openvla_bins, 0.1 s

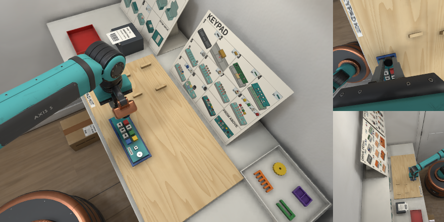R -176 -22 714, -7 47 88, 86 -42 30, 23. Camera 721, 7 -48 -87

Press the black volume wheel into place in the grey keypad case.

137 143 120 128 128 128 0
